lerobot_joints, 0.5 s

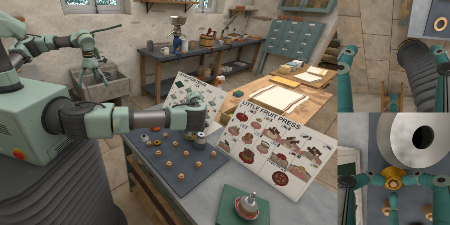R joints 86 68 -101 79 -116 89 40, 480 -522 898, 0 -1 -100, -58 81 -1, 34, tips 0 -25 132, 22 12 133, -22 13 132. L joints 107 25 -90 94 -114 118 -60, 496 90 1125, 0 0 -100, 0 -100 0, 142, tips 0 82 147, 71 -41 147, -71 -41 147. Torso joints 402. Base. Camera -293 -593 1550, 81 22 -55, 28 -96 4
{"right_j1.pos": 85.5, "right_j2.pos": 67.6, "right_j3.pos": -100.6, "right_j4.pos": 79.3, "right_j5.pos": -115.9, "right_j6.pos": 89.4, "right_j7.pos": 40.1, "right_grip.pos": 24, "right_thumb_x.pos": 0.0, "right_thumb_y.pos": -24.7, "right_thumb_z.pos": 132.1, "right_index_x.pos": 22.1, "right_index_y.pos": 12.4, "right_index_z.pos": 132.9, "right_middle_x.pos": -21.8, "right_middle_y.pos": 12.8, "right_middle_z.pos": 132.1, "left_j1.pos": 107.0, "left_j2.pos": 24.6, "left_j3.pos": -90.0, "left_j4.pos": 93.8, "left_j5.pos": -114.0, "left_j6.pos": 118.1, "left_j7.pos": -59.7, "left_grip.pos": 100, "left_thumb_x.pos": 0.0, "left_thumb_y.pos": 82.0, "left_thumb_z.pos": 146.6, "left_index_x.pos": 71.1, "left_index_y.pos": -41.0, "left_index_z.pos": 146.5, "left_middle_x.pos": -71.1, "left_middle_y.pos": -41.0, "left_middle_z.pos": 146.5, "t1.pos": 401.7, "forward.pos": 0.0, "left.pos": 0.0, "turn_left.pos": 0.0}

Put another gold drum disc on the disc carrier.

{"right_j1.pos": 84.8, "right_j2.pos": 67.5, "right_j3.pos": -100.5, "right_j4.pos": 79.2, "right_j5.pos": -115.8, "right_j6.pos": 88.6, "right_j7.pos": 40.5, "right_grip.pos": 13, "right_thumb_x.pos": 0.0, "right_thumb_y.pos": -14.7, "right_thumb_z.pos": 133.1, "right_index_x.pos": 12.6, "right_index_y.pos": 7.4, "right_index_z.pos": 132.9, "right_middle_x.pos": -13.3, "right_middle_y.pos": 7.8, "right_middle_z.pos": 133.1, "left_j1.pos": 107.0, "left_j2.pos": 24.6, "left_j3.pos": -90.0, "left_j4.pos": 93.8, "left_j5.pos": -114.0, "left_j6.pos": 118.1, "left_j7.pos": -59.7, "left_grip.pos": 100, "left_thumb_x.pos": 0.0, "left_thumb_y.pos": 82.0, "left_thumb_z.pos": 146.6, "left_index_x.pos": 71.1, "left_index_y.pos": -41.1, "left_index_z.pos": 146.5, "left_middle_x.pos": -71.1, "left_middle_y.pos": -41.0, "left_middle_z.pos": 146.5, "t1.pos": 401.7, "forward.pos": -0.1, "left.pos": -0.1, "turn_left.pos": 0.0}
